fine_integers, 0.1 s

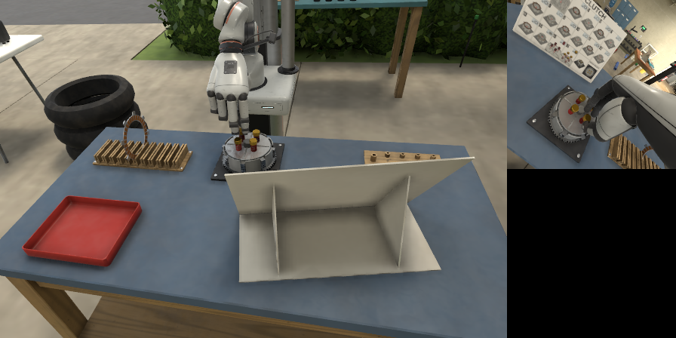R 503 86 116, 2 -2 -100, 99 14 2, 20, tips 21 46 177, 34 87 178, 9 87 178, -14 57 94, -30 55 84. Base. Camera 1304 316 636, -75 -19 -64, -19 98 -7
50273,8629,11649,20447,23482,-67,1980,2136,4592,17657,3402,8724,17834,868,8681,17827,-1410,5691,9356,-3016,5510,8445,0,0,0

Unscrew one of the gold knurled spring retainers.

50303,8655,11712,21746,22172,-146,1993,2116,4573,17659,3401,8730,17833,867,8673,17830,-1419,5691,9341,-2975,5500,8449,-4,3,1
